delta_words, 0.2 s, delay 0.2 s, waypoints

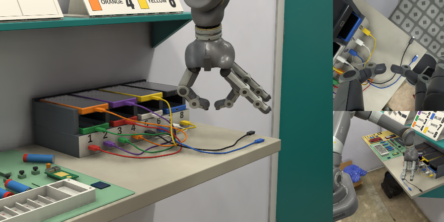R 107 268 1241, 8 97 25, 98 -4 -17, 10, tips 0 -18 158, 30 125 157, 0 15 160, -30 124 157. Camera 352, 0 22 98, 100 1 0

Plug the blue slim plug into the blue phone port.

R right 27 down 22 away 12 cw 18 tipright 1 open 1t500500500i500500500m500500500r500501500
